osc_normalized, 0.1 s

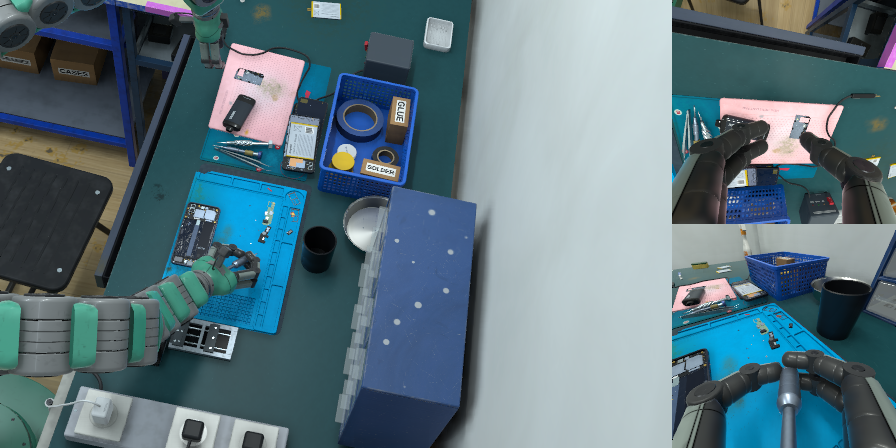R 709 44 47, 74 51 -44, 57 -82 0, 0, tips 0 -10 130, 12 6 131, -12 9 131. L 754 518 140, 19 8 -98, 36 92 15, 34, tips 0 26 146, 12 -25 147, -12 -25 147. Camera 455 -762 1531, 26 48 -84, 95 -29 13

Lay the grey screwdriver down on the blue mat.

[-0.001, -0.003, -0.035, 0.002, -0.006, 0.005, 1.00, 0.000, 0.000, 0.000, 0.000, 0.000, 0.000, 0.000, 0.000, 0.000, 0.000, 0.000, 0.000, 0.000, 0.000, 0.000, 0.46, 0.000, 0.000, 0.000, 0.000, 0.000, 0.000, 0.000, 0.000, 0.000]
